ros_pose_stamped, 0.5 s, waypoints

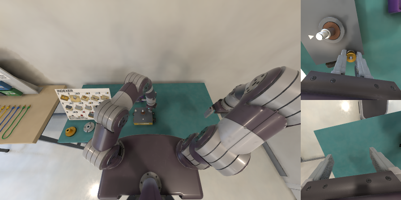R 267 -393 305, 0 0 -100, 0 100 0, 94. L 422 -6 81, 1 0 -100, 92 -40 1, 25. Base. Head 0 57. Camera 12 -1 870, 54 0 -84, 0 -100 0
right_pose: {position: {x: 0.2666, y: -0.3927, z: 0.3049}, orientation: {x: 0.000, y: 1.000, z: 0.001, w: 0.002}}
right_gripper: {position: 0.0940}
left_pose: {position: {x: 0.4223, y: -0.0063, z: 0.0810}, orientation: {x: 0.837, y: 0.547, z: 0.004, w: 0.001}}
left_gripper: {position: 0.0247}
base: {forward: 0.0000, left: 0.0000, turn_left: 0.000}
head: {pan: -0.002, tilt: 0.995}

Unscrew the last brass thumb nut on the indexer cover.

right_pose: {position: {x: 0.2665, y: -0.3930, z: 0.3048}, orientation: {x: 0.000, y: 1.000, z: 0.001, w: 0.002}}
left_pose: {position: {x: 0.4217, y: -0.0070, z: 0.0812}, orientation: {x: 0.385, y: 0.923, z: 0.001, w: -0.001}}
left_gripper: {position: 0.0218}
base: {forward: 0.0001, left: -0.0002, turn_left: 0.000}
